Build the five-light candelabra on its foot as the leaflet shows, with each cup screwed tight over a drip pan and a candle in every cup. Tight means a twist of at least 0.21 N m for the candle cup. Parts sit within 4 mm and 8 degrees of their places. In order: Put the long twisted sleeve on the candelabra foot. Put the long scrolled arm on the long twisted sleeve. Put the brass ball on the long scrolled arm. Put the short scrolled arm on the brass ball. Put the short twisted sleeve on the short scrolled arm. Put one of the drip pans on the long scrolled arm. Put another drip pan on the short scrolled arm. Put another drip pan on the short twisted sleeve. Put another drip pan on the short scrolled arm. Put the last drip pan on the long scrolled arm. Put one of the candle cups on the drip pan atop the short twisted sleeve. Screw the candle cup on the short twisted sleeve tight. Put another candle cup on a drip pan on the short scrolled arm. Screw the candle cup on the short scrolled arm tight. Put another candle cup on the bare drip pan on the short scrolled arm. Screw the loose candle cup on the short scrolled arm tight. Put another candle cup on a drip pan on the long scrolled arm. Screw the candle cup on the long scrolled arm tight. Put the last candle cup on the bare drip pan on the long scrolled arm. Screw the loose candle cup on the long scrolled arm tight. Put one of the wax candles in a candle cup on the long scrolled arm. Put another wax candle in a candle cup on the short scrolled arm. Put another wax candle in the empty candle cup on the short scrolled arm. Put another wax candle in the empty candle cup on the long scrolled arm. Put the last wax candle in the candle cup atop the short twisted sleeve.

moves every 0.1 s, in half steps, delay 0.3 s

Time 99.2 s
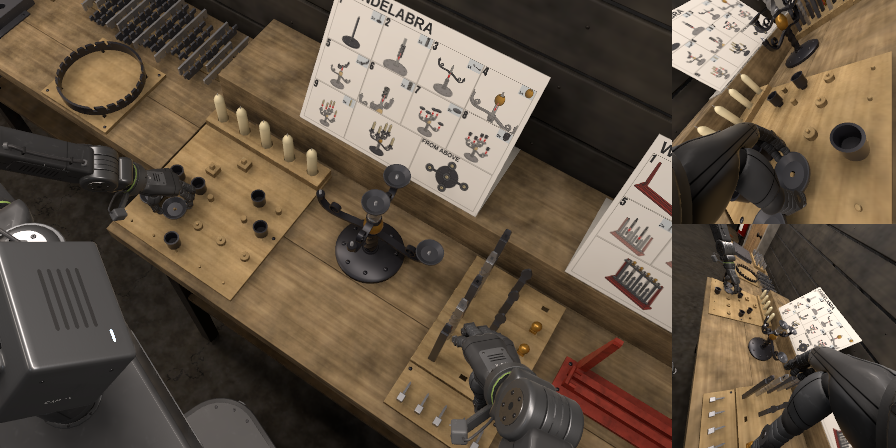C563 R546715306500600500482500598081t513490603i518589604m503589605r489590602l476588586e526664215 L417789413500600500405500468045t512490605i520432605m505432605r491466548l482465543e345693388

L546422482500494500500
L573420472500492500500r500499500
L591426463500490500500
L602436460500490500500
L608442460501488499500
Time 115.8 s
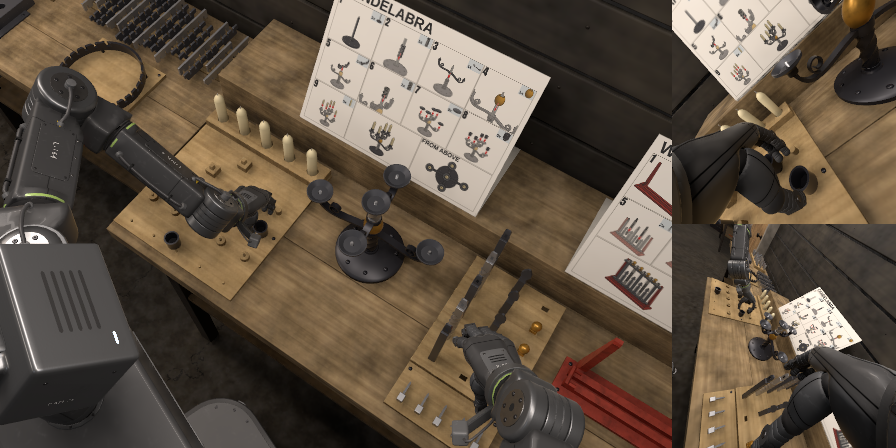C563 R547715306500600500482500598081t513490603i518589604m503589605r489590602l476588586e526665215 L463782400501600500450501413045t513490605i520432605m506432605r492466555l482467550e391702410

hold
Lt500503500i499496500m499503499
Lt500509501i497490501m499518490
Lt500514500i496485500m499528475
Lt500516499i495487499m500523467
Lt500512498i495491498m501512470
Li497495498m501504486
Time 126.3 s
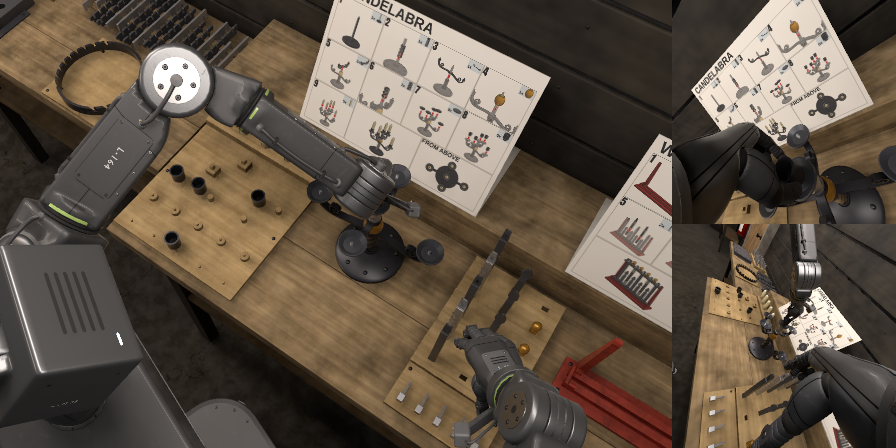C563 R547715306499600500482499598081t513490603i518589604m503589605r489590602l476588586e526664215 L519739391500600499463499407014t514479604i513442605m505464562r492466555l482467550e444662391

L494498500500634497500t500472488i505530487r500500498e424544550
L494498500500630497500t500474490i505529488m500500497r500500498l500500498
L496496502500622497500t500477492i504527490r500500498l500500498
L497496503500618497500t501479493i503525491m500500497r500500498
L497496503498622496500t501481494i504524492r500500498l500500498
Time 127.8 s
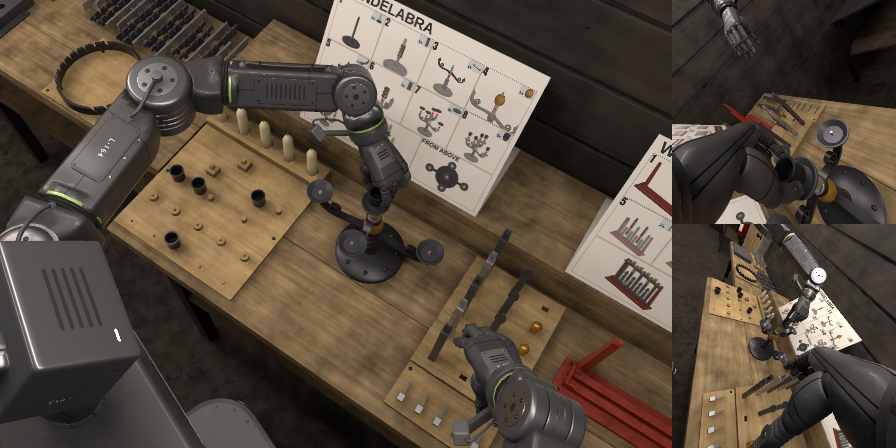C563 R547715306499600500482500598081t513490603i518589604m503589605r489590602l476588586e526664215 L519739392499600501431499572016t514480604i514439606m505463554r492467549l482467544e431687405

L496496496498388496500i499498499m500500505l500500503e503414479
L496498496499390499500i499501500m500500505l500500502e513458485
L499498499500380497500r500500502l500499503
L501496501503370497500m500500502
L501496501503364497500r499500502l500500501
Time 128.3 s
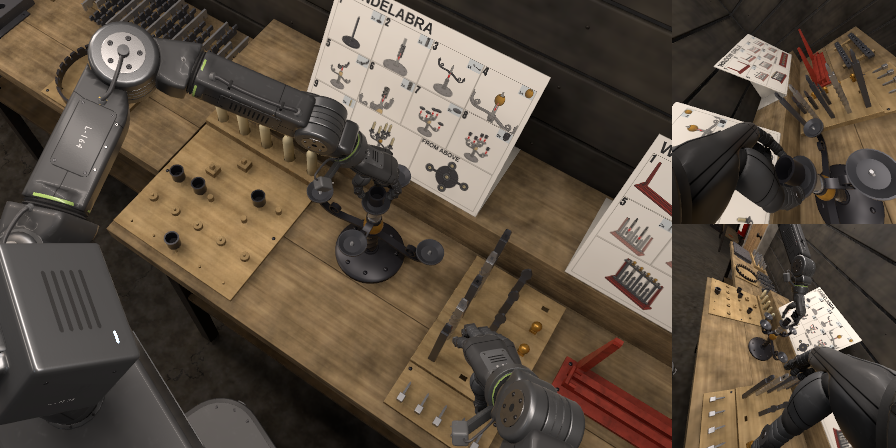C563 R547715306499600500482500598081t513490603i518589604m503589605r489590602l476588586e526665215 L518739391499600499400499490023t513485604i513435605m505464560r492467552l482467547e426670404

L501496499504362498500t500495500i500505500r499500502l500501501e593480443
L500498497503362500500e607464419
L499496499504386501500i500505500e594458415
L499494499504432501500t500496500i500504500
Lt500495499i501507498
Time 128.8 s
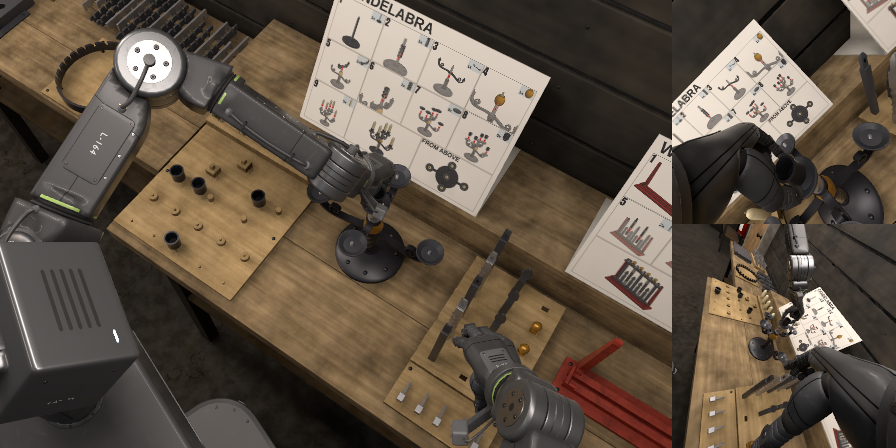C563 R547715306500600500482500598081t513490603i518589604m503589605r489590602l476588586e526664215 L519740391501600498455499411018t513482604i513440605m505464562r491467555l482467550e441666395

L494496500501492501500t501483495i502518494m500500498r500499498l501499498
Lt503474490i504528488m500500497r500500497
Lt503474490i504527489
L497496500500524500500t503472489i504528488m500500497r500500498l500500498
L497498500500568500500t503472489i501529487r500500498
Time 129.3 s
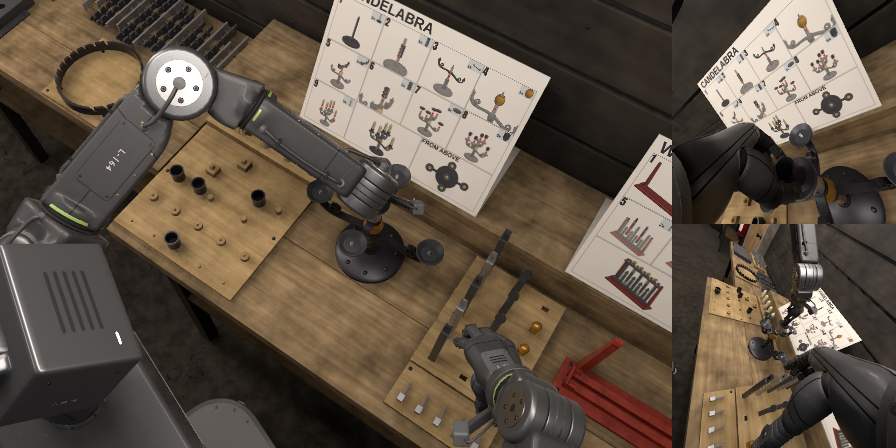C563 R547715306500600500482500598081t513490603i518589604m503589605r489590602l476588586e526665215 L519739391500600500483500401013t513479604i514443605m506464560r491466553l482467548e448663388

L497498500500608500500i503529487m500500497r500500498l500500498e424512561
L494498500499630499500t503473490i504527489r500500498l501499498e405536576
L494498500499636499500t503476491i503525490m500500497r500500498
L494498500499638499500t503478492i503524491r500499498l500499498
L494498500500634497500t501479493i504522492
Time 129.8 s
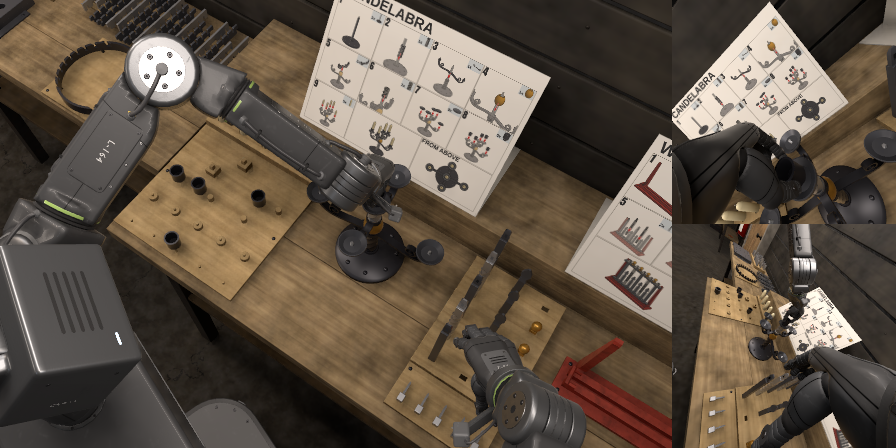C563 R547715306499600500482499598081t513490603i518589604m503589605r489590602l476588586e526664215 L519739391499600499428499430013t513478604i513443605m506464556r492467550l482466545e438664397

L496498499498624496500t500482494i504521493m500499499r500499499
L497498500498616496500t500483495i503520494m500499499r500499499l500499499
L497498500498618496500m500499499e501582517
L497498500498624496500i502521492r500499499
L497498500497632497500
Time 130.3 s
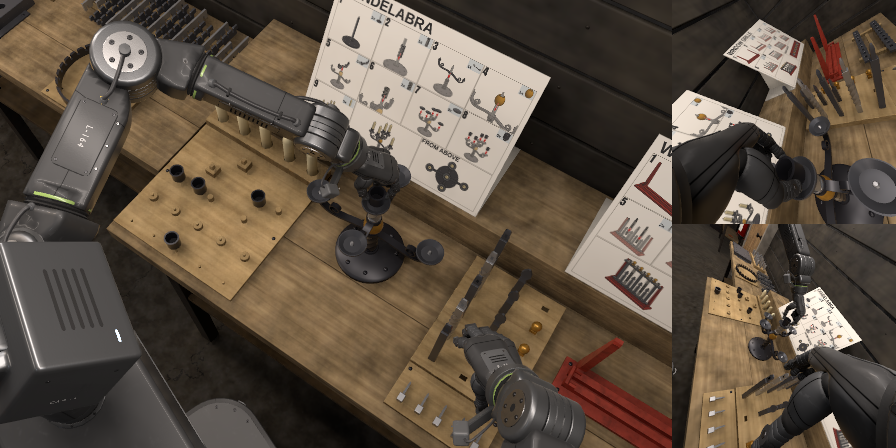C563 R547715306500600500482499598081t513490603i518589604m503589605r489590602l476588586e526665214 L519739391498600500401498510013t514478604i514442605m506463553r492465548l482465543e425674406

L496498499496632499500t500486496i502518495e583560470
L496498499496594499500t499494499i502507499
L496496499496542499500t499501500i502500500
L496498499499472499500t499501500i501499500
L494498500500416500500t499501500i500498500e442470523
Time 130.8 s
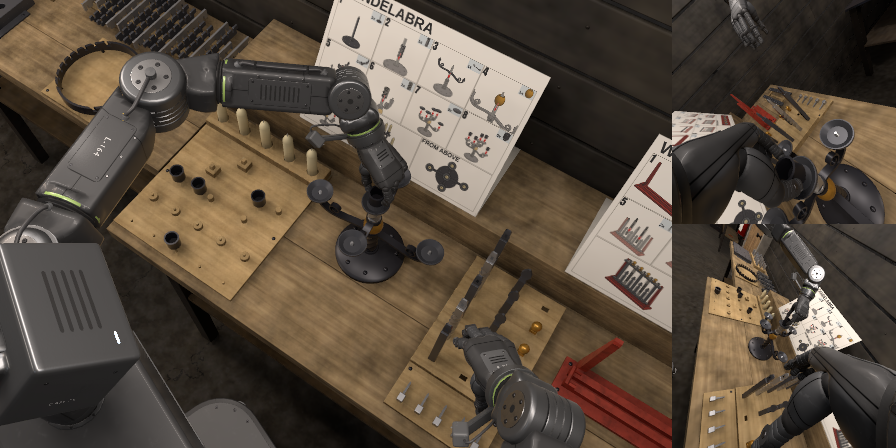C563 R547716306500600500482499598081t513490603i518589604m503589605r489590602l476588586e526665214 L519739391500600501447499585014t515478604i513441605m506462553r492465547l482464543e435689404

L493498499501382501500t499502500i500498500
L494498498500372500500t500505500i500496500m500500501r500501501l500500501
L498496496498376496500t499505500m500501505r500501504l500502502
L498496496497384495500i499498500m500500505r500501503l501502505
L497498495498386496500i499501500m500500505r500501505l500501503e512450484
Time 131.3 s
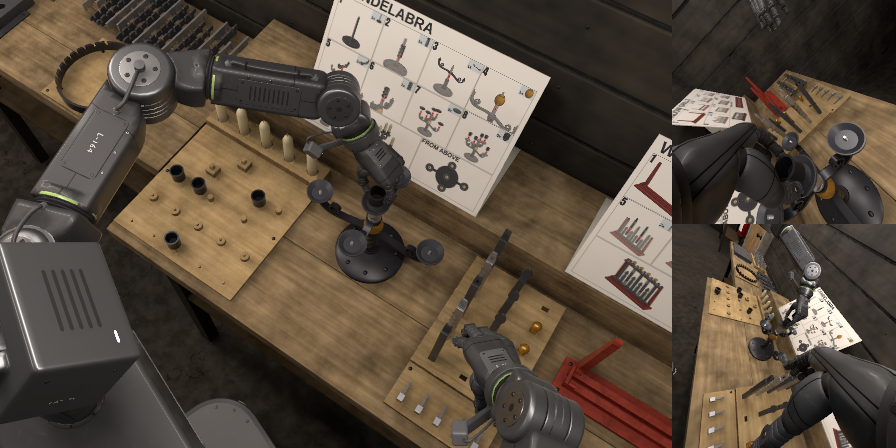C563 R546715306500600500482500598081t513490603i518589604m503589605r489590602l476588586e526665214 L518739392498600502411497545020t514482604i513436606m506462553r492465547l482464543e427681407

L497498497500380497500m500500505
L499498499503370497500t499500500r500500504l500500501
L501496501503364497500l501501503
L501496499503364497500t499496500i500505500m500500501e592484448
L500498497503364500500t500495500i500506500e605466424
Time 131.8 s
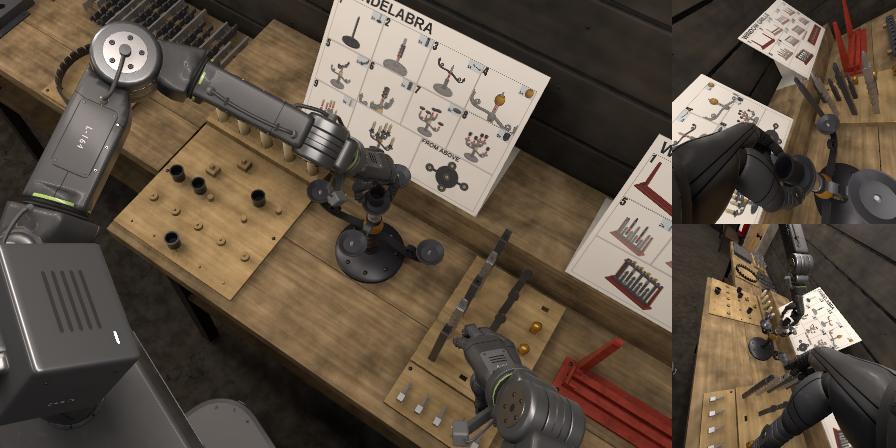C563 R547715306500600500482500598081t513490603i518589604m503589605r489590602l476588586e526665215 L518739391499600499410498457023t513485604i512436606m506463561r492466554l482466547e429670403

L498498496504380501500i500506500e598456413
L499496499504424501500t500496500i500505500
L499496499503482500500t500498500i500505499
L496498502503550500500t502486497i503517495m500500498r500500498l500500499e473488516
L493498502500600500500t503475491i505527489m500500497l500500498e432506552
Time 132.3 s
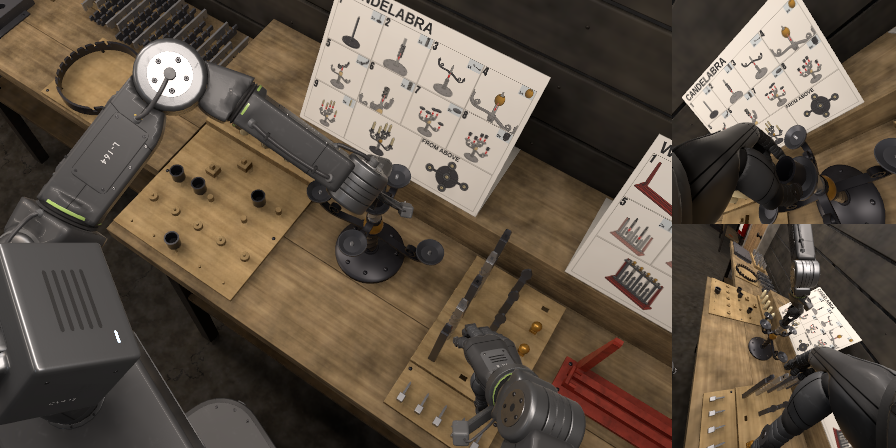C563 R547716306499600500482499598081t513490603i518589604m503589605r489590602l476588586e526664215 L519739391500600500480500402016t512481604i512441606m506463562r492466555l482467550e447663390

L493498499500626500500t502479493i504522492r500500497
L496498499499636499500t500477492i504523491m500500497l501500498e405550574
L496498499499638499500t500476491i505526489r500500498l501500498
L496498499499636499500m500500497r500500498
L494496500500628497500t500479493i505525491r500500498l500500498
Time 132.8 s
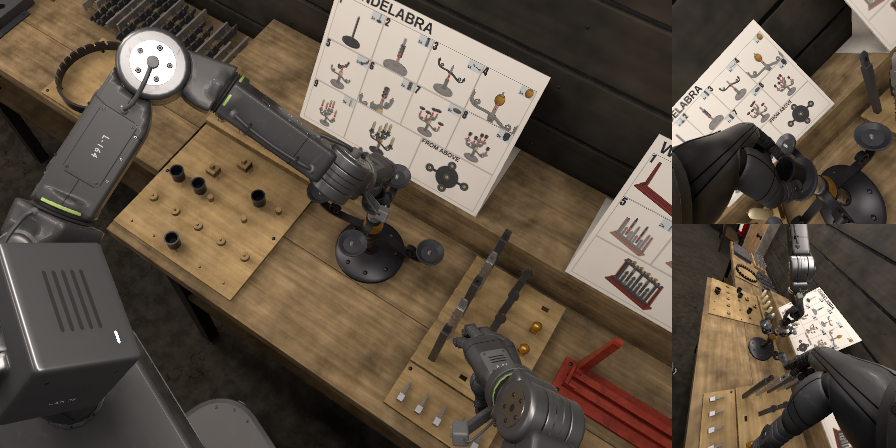C563 R547715306500600500482499598081t513490603i518589604m503589605r489590602l476588586e526664214 L519739391499600500417499444013t514478604i512443605m506463558r492466552l483467547e435665399

L497496500498620496500t499481494i504524491m500500497r500500498l500500498e479562524
L497498500498620496500t500482494i500523491r500500498
L497496500497626497500t506477492i497528488m500500498r500499498l500499498
L497498503497632497500t505478492i504526490m500499498e555582490
L496498502494634498500t502482494i503521493m500499499
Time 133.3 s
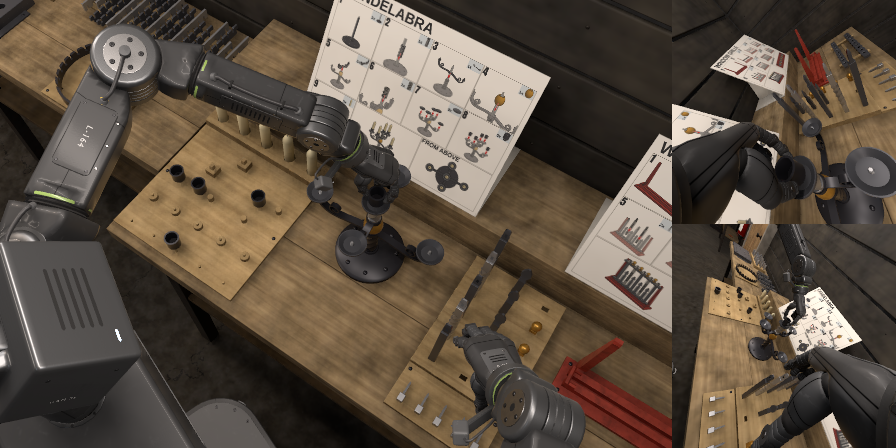C563 R547715306500600501482499598081t513490603i518589604m503589605r489590602l476588586e526665214 L519739391498600502406498535013t512478604i512442605m506463554r492466549l483467545e425677406

L496496499494598498500t500493499i499509498l500500501
L494496498496548499500t498501500i499500500m500501501r500501501
L496498499499478499500t498501500i500499500l500501501e489492506
L496498502500420500500t498502500i500499500
L494498500500386500500t499502500i500498500e431444524
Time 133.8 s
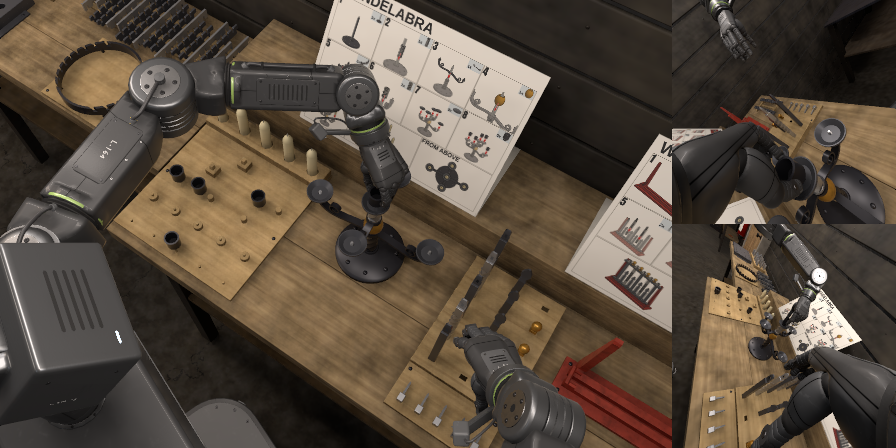C563 R547715306499600500482500598081t513490603i518589604m503589605r489590602l476588586e526665215 L519739391500600500451500587015t514480604i512441606m506463553r492466549l482466544e436690403

L496498499500372500500t499505500i500497500m500500501
L497498497498376496500t500505500i501496499m500500504r500500502l500500502
L497496495498382496500m500500505l500500503e492416485
L497496495500386497500i501500500m500500505r499499504e508452485
L498496496500380497500i500501500m500500504r499500503
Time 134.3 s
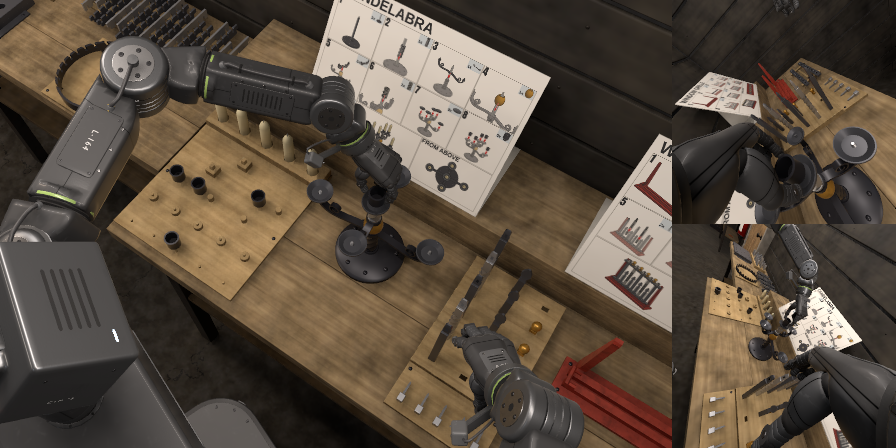C563 R546715306500600500482500598081t513490603i518589604m503589605r489590602l476588586e526665215 L518739392498600501402498521022t512484604i513436605m506463556r492467550l482467546e426677406

L500496500503370497500m499500503r500499503l500500501
L501496501504364496500r500500502l500500501
L501496501503362497500t500496500i500503500m500500501r500500502l500500502e590484449
L501498499504364498500t500495500i500504500e605470427
L499498499503376500500i500504500e601456413
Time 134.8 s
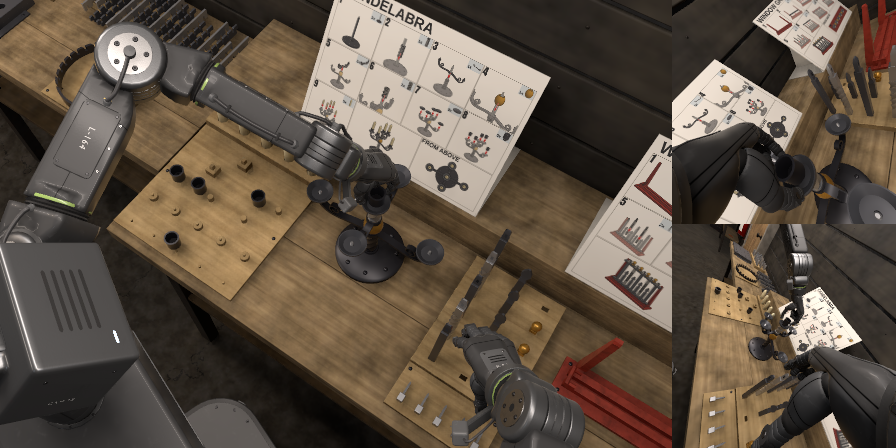C563 R546715306500600500482500598081t513490603i518589604m503589605r489590602l476588586e526665215 L518739391499600499426499433023t512485604i513436605m505464562r492466555l482467548e432670402

L497496497504418501500t500496500i500504500
L497494497504460501500t500499500i500501500
Lt501490498i501510498m500500499r500500499
Lt502478493i503522493m500500497r500500497l501500498
Lt503470488i504529488
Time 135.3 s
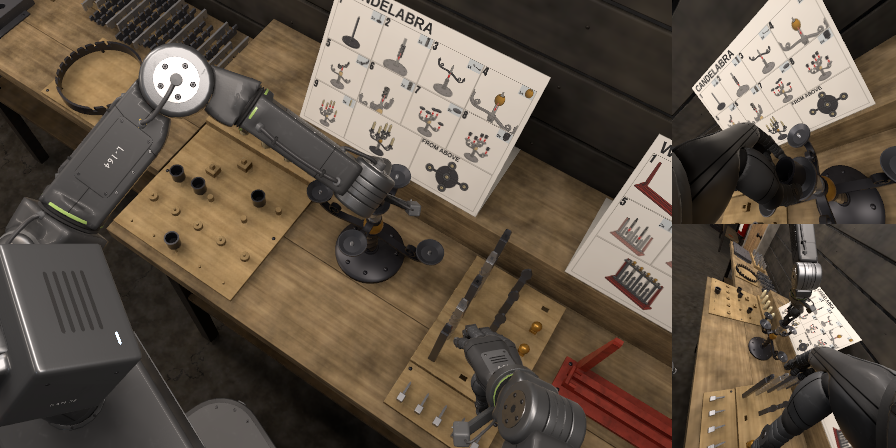C563 R547715306499600500482499598081t513490603i518589604m503589605r489590602l476588586e526664215 L519739391500600500482500402016t512481604i513440605m505464562r492466556l482467550e448663389

Lm500500497
Lt503470488i504529488m500500497r500500498l501500498
L497498500500532500500i502529487r500500498
L496500502499578499500t505471488m500500497r500500498l500500498
L494500500499616499500t505473489i504526489r500500498l500500498
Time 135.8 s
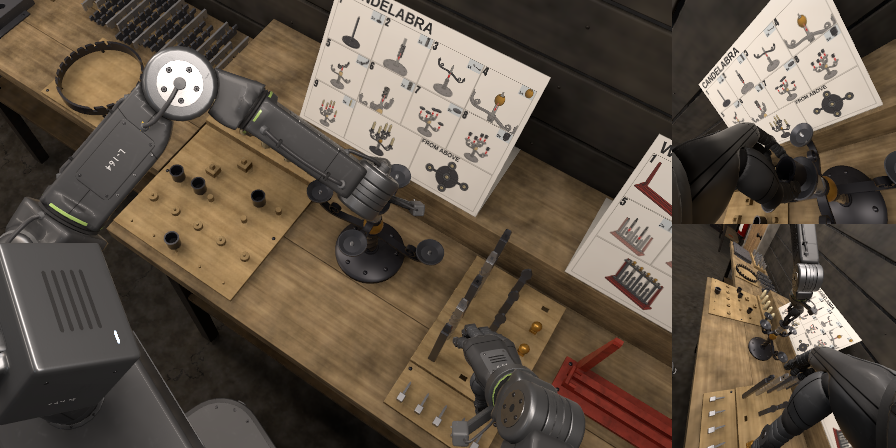C563 R547715306499600500482499598081t513490603i518589604m503589605r489590602l476588586e526665215 L519739391500600501482501402012t511478604i513443605m506463557r492466552l483467547e449663388

L494498500499632499500t505475491i503524491m500500498r500500498e405534574
L494500500500636500500t504476491m500499498r500500498l500499498
L496500499499638499500t503477492i502524491r500499498
L496500499499632499500t504476491i501525490
L496500499499624499500t504475491i502526490l500499499
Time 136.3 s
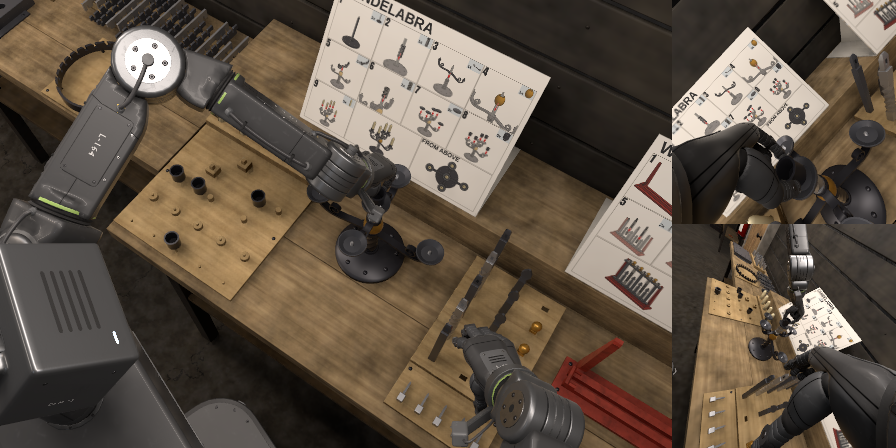C563 R546715306500600500482500598081t513490603i518589604m503589605r489590602l476588586e526664215 L518739391499600500419499441013t512478604i516442605m506463554r492466549l482467544e433666400

L497498500498620496500t505474490i499528488r500499499
L499498499497624497500t511473489i491528486
L500496500497628497500t514473488i493529485e535584499
L500498503497634497500t512473488i499529486r499499499
L499498501494622498500t505481493i501520493r500499500
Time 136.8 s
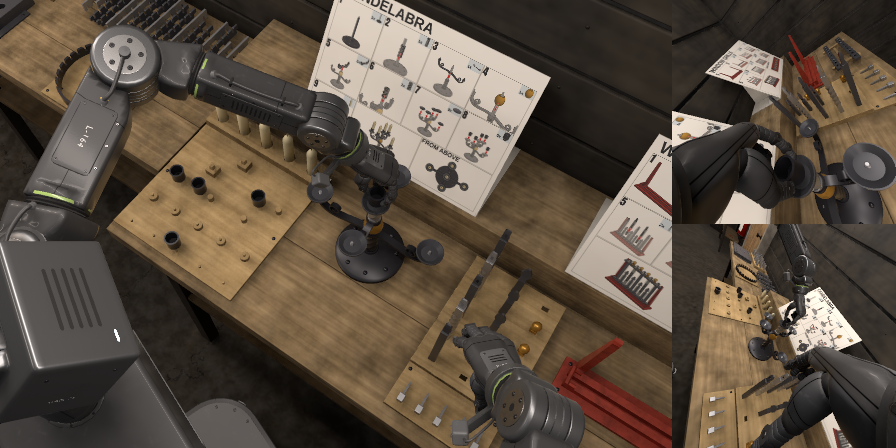C563 R546715306500600500482499598081t513490603i518589604m503589605r489590602l476588586e526664214 L518739391498600501406498533011t509476604i518442605m506462553r492465547l482465543e425679407

L496498499494578498500t494495499i501505499r500500501
L494498498497520497500t493501500i501500500r500501500
L496500499501452499500t493502500i502499500e465484515
L496500502500404500500t494501499i501499500
L497500500500378500500t496502500i501499500e435436519
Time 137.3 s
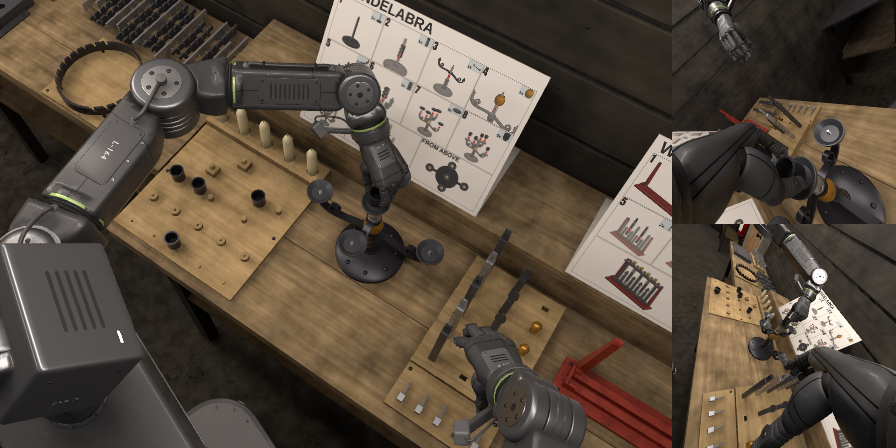C563 R547715306500600500482500598081t513490603i518589604m503589605r489590602l476588586e526665215 L519739391500600499450500586014t516478604i514440605m506462553r492465548l482465543e436690403

L497498500499374499500t498506500i501496500m500501502r500500502l500500501
L497496497498380496500t501506500i500495500m500500505r500501503l500501504
L496496496498386496500i498496500m500501506e502426483
L497498495500384497500i498500500m500500505r500501505l500501502e516462485
L498498496500376497500t501500501i498503500m500500504l501501503
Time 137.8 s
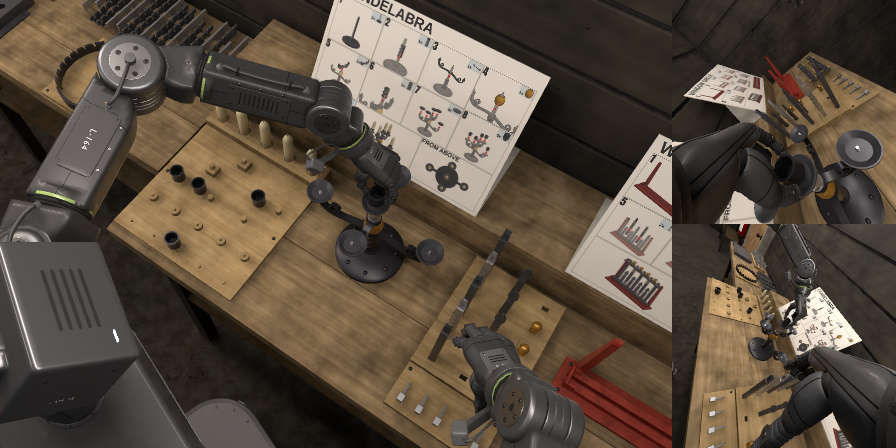C563 R546715306499600500482500598081t513490603i518589604m503589605r489590602l476588586e526664215 L518740392499600501402499522022t511484604i516435606m506463555r492466549l482466544e425676406

L500496500501368496500
L501494501503364497500i499501500m500500502r500500503l500500503e581482457
L501496501504364498500t500495500i499505500l500500502e596474440
L501496499504364501500t501494500i500506500e610458416
L499496499504392501500t500495500i500506500e590460420
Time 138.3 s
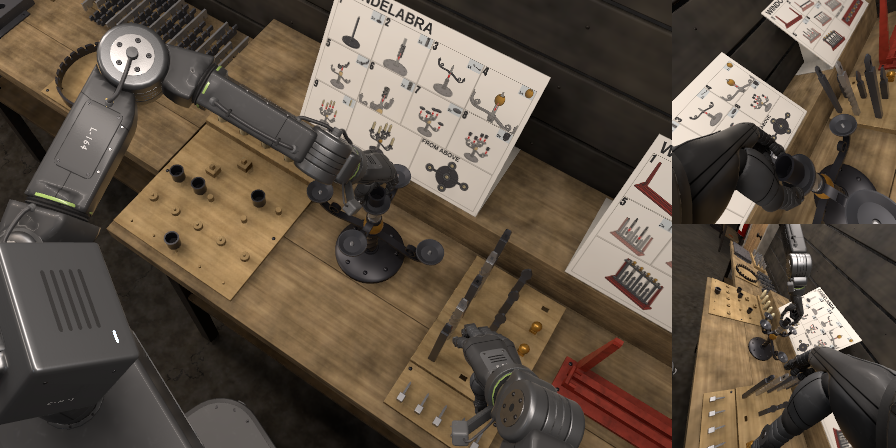C563 R547715306500600500482500598081t513490603i518589604m503589605r489590602l476588586e526664215 L518740391500600498424499435023t512485605i513436606m506463562r492467554l482467549e433670401

Lt500499500i500502500
L497496500503504500500t501487497i502514496m500500499r500499498l500500499
L496496502501566499500t503477492i504524491m500500497r500500497l500500498
L496498502501610499500t503476492i504525491l501500498
L494496500501630499500t503476491m500500497r500500498l501500498e408532571
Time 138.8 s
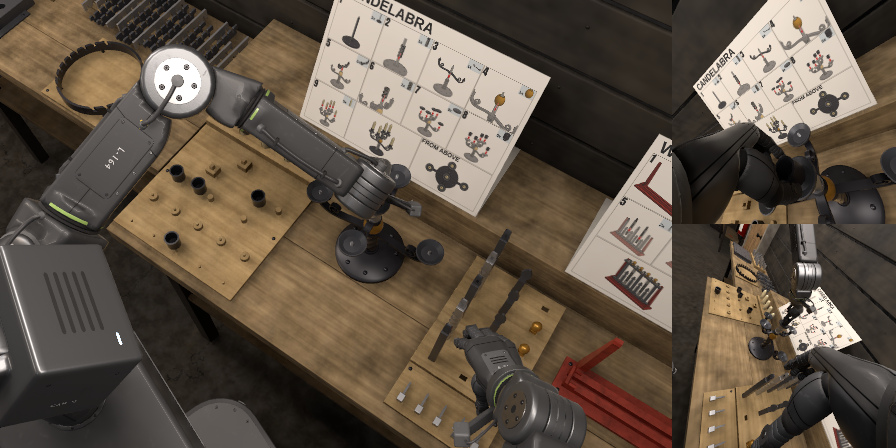C563 R547716306499600500482499598081t513490603i518589604m503589605r489590602l476588586e526665215 L519739391500600500478500403015t512480605i513441606m506463562r492466555l482467550e447663390

L496496499501638499500t503471488i502529487m500500497r500500498l501500498
L496498499500638500500t504473489r500500498l500500498
L496498499500632497500t504474490i501528488m500500497r500500498l500500498
L496498499500624497500t504477491i502527489r500500498l500500498
L497496500500616497500t504479492i502525490m500500498r500500498
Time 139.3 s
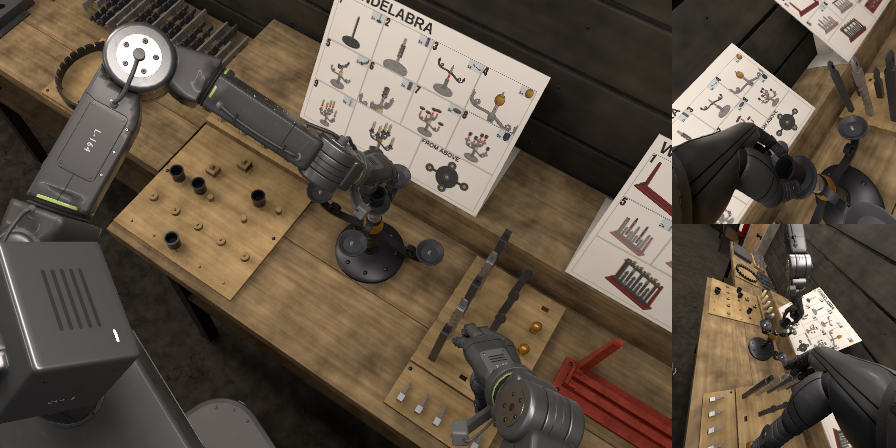C563 R547715306499600500482500598081t513490603i518589604m503589605r489590602l476588586e526665215 L518740391499600500409499459012t512477604i515442606m506463557r492467552l483467547e430668402

L496498502500618497500t504480493i503524491m500500498r500500498l500499498
L497496500497626497500t502483495i502521493r500499498
L496498499496634499500t503481494i501524492m500499498e561578485
L497496497494630498500t500485496i503518495m500499499
L496496496494590498500t499495499i501507499m500500501
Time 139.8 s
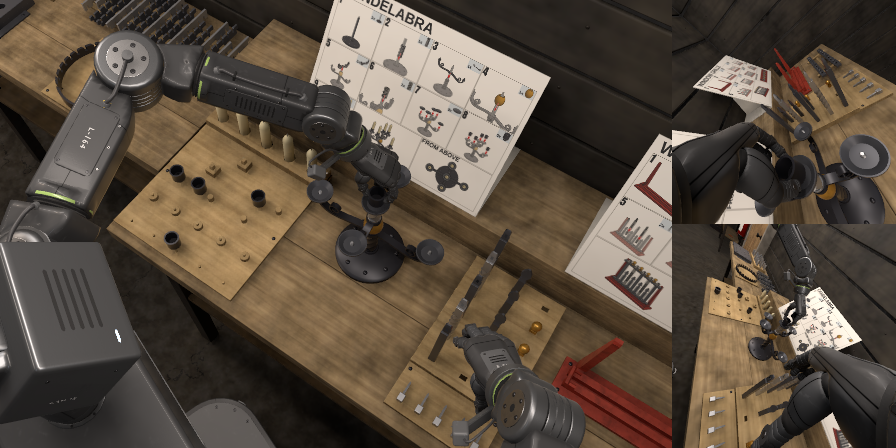C563 R547715306500600500482499598081t513490603i518589604m503589605r489590602l476588586e526665214 L519740392499600502412498547013t515477604i512441605m506463554r492466548l482466544e426683407

L494498498497534497500t499501500i499500500r500501501
L494498498500464500500t499501500i500499500e475486510
L494498500500410500500t500501500i501498500
L496498499500380500500t500502500i501498500
L497496500499372499500t500506500i500496500m500500501r500500501l500500501e450420509
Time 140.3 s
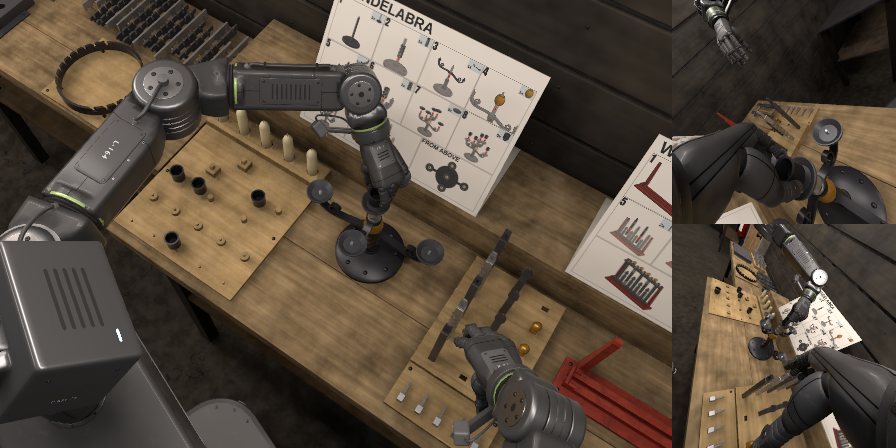C563 R547716306499600500482500598081t513490603i518589604m503589605r489590602l476588586e526664214 L519739392500600500446500584016t514479604i512439606m506463554r492467549l482466544e435689404

L498496496498378496500t499505500i500496499m500501504r500500502l500502502e482392487
L498498496498386496500i500498499m500500505r499499504l500501504e501400477
L496498496499390499500i500501500m500500505r500500504e514446481
L497498497500382497500m500500504r500500502e526484486
L500496500501370496500r500500502l500500501
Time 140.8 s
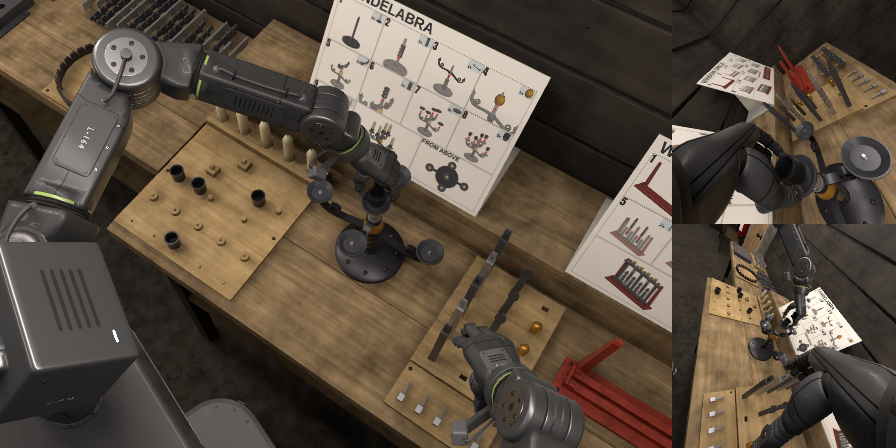C563 R546715306500600500482500598081t513490603i518589604m503589605r489590602l476588586e526664215 L518740392499600500400499510023t513484604i513434605m506464558r492467551l482468546e426672405

L501496501502364494500l500500501
L503494500503362497500t500496500i500504500m500500501r500500502l500500502e589490451
L500498497503362500500t500495500i500505500e603474429
L498496496503380500500i500505500e597460418
L497496497506422500500t500499500i500502500
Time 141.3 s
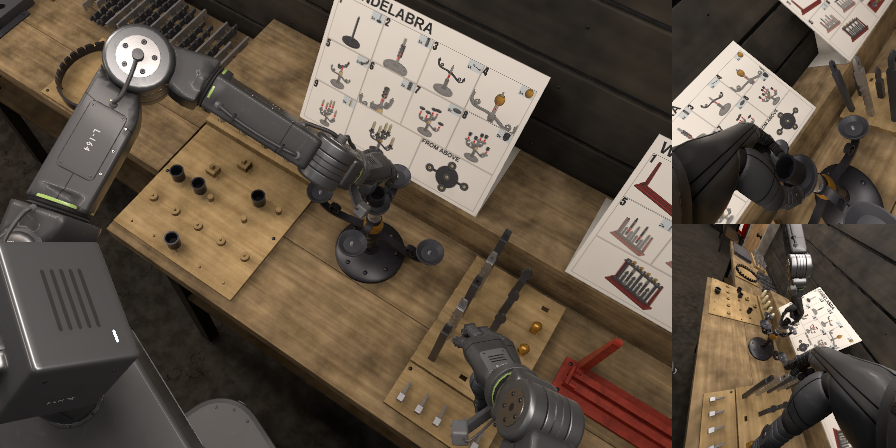C563 R546715306500600500482500598081t513490603i518589604m503589605r489590602l476588586e526664215 L518740392500600498434499425021t513484604i513437606m506464562r492467555l482467549e436669400

Lt500490498i501510498m500500499r500499499
Lt502479493i503522492m500500497r500500498l501500498
L496498502t503472489i505529488r500500497
Lt503474490i504526489m500500497
L497496500500516500500t502472489i505527489m500500497r500500498l501500498
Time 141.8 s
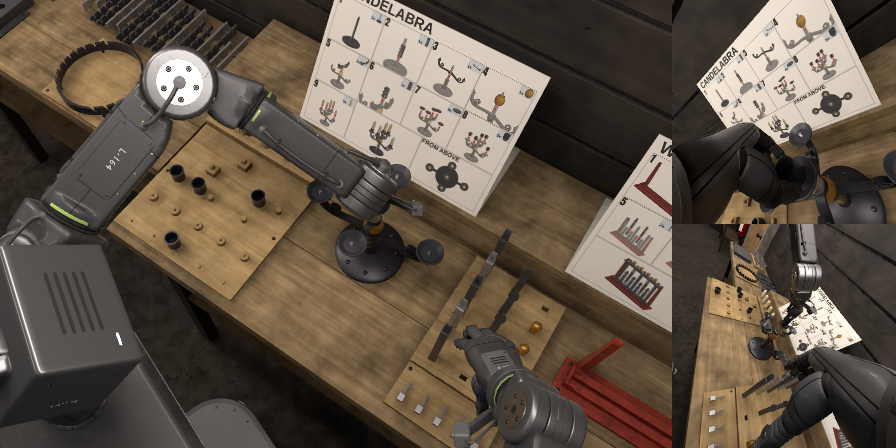C563 R547715306499600500482500598081t513490603i518589604m503589605r489590602l476588586e526664215 L519740391501600500483500401013t513479604i513443605m506464560r492466554l482467549e448664389

L497498500500560500500i505527488r500500498e463494526
L496498502499602499500t502474490i505525490m500500497r500500498l500500498e428510557
L494498500499626499500t502477492i503523491r500500498l500500498
L494498500499634499500t501479493i504521493m500500497r500500498e406542569
L496498499500638500500t500481494i504519494r500500498l500499498
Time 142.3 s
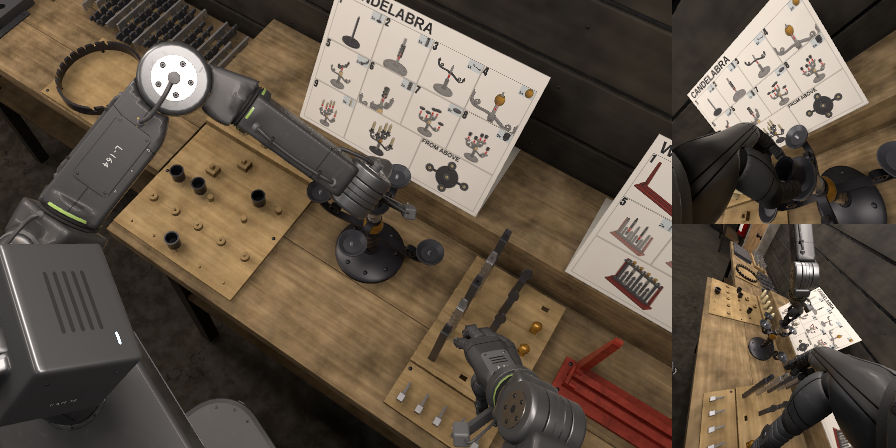C563 R547715306499600501482499598081t513490603i518589604m503589605r489590602l476588586e526664215 L519740391500600500456500410013t513478604i512443605m506464556r492467551l483467546e443663393

L496498499500636497500t500483495m500499498r499499498
L496498499500626497500t500484495i503518494
L497498500498618496500t501483495i502521493m500499499l500499499
L497498500498616496500t502480493i503524491r500499499
L497498500497624497500t503477492i504526490e520586507
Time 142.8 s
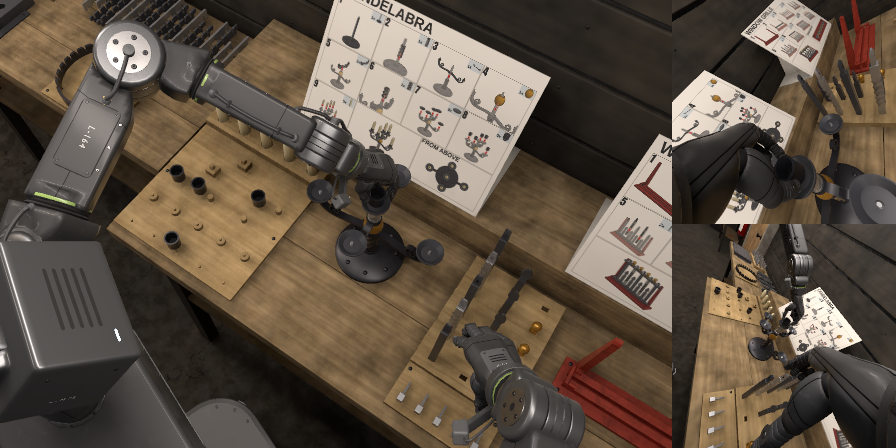C563 R547715306499600500482500598081t513490603i518589604m503589605r489590602l476588586e526665214 L518740391498600500400498498013t513477604i514441605m506463553r491466548l482466543e426671405

L496498499497630497500t503474490i504529488r500499499l500499500
L496498496497634497500i497530487r500499500
L496496496496602496500t505490498i493516495
L499496499496554499500t502501500i502500500r500501500l500501500
L497496500497486500500t501501500i504499500r500501500e496490502
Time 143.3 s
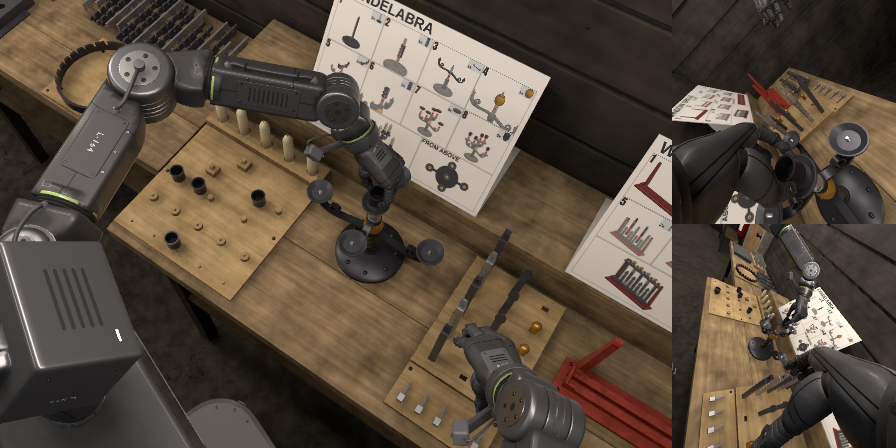C563 R547715306500600500482499598081t513490603i518589604m503589605r489590602l476588586e526665214 L519740391500600501440499580012t510477604i515442605m506462553r492465547l482465543e431687405

L494496500500426503500t500501500i502498500
L493496499501386501500t500501500i501498500
L496496499500372500500t501502500i502498500
L497496497498374496500t500502500e469408496
L498498496498382496500e492412485
